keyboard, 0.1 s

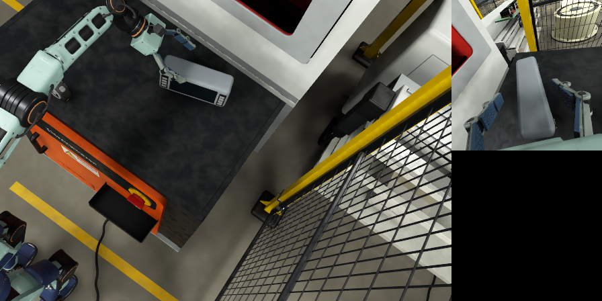R 91 1089 695, 79 60 -14, -20 4 -98, 112. Camera 2194, 18 92 35, 98 -20 0

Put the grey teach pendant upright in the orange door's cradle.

> d6 f12 s2
